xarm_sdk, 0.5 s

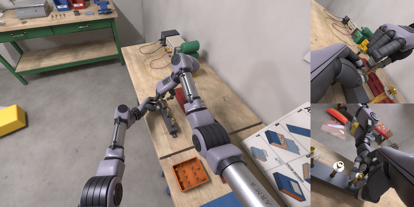R 662 -187 898, 0 0 -100, 5 100 0, 13, tips 15 26 108, 23 66 109, 5 43 74, -11 40 66, -27 38 59. L 660 -182 870, -24 -96 -16, -97 25 0, 5, tips 15 -38 124, 21 -57 125, 5 -58 125, -12 -43 56, -28 -41 51. Base. Head -16 52. Camera 233 -20 1457, 60 -17 -78, -27 -96 0
right.set_servo_cartesian([662.4, -187.4, 898.2, 179.9, -0.2, 177.0])
right.set_gripper_position(118)
right.move_thumb(15.5, 26.5, 108.0)
right.move_index(22.6, 66.3, 109.5)
right.move_middle(5.0, 43.5, 74.1)
right.move_ring(-11.3, 40.1, 65.9)
right.move_little(-27.0, 37.5, 59.4)
left.set_servo_cartesian([660.0, -182.3, 870.2, 179.6, -80.8, -103.9])
left.set_gripper_position(41)
left.move_thumb(15.0, -37.8, 123.8)
left.move_index(21.3, -57.2, 125.1)
left.move_middle(5.0, -57.8, 125.1)
left.move_ring(-11.8, -42.9, 56.0)
left.move_little(-27.8, -40.5, 51.2)
base.move(0.0, 0.0, 0.0)
head.move(-15.6, 51.7)

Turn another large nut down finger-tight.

right.set_servo_cartesian([661.0, -188.1, 898.2, 179.9, -0.2, 177.0])
right.set_gripper_position(60)
right.move_thumb(15.5, 30.5, 108.0)
right.move_index(22.6, 61.3, 109.5)
right.move_middle(5.0, 43.5, 74.2)
right.move_ring(-11.5, 40.4, 66.2)
right.move_little(-27.4, 37.9, 59.0)
left.set_servo_cartesian([659.4, -182.5, 870.0, 179.3, -80.9, -103.7])
left.set_gripper_position(0)
left.move_thumb(17.1, -52.8, 117.9)
left.move_index(20.3, -47.4, 121.4)
left.move_middle(5.0, -52.0, 122.8)
left.move_ring(-11.7, -43.0, 56.0)
left.move_little(-27.6, -40.6, 51.2)
base.move(0.1, 0.0, 0.0)
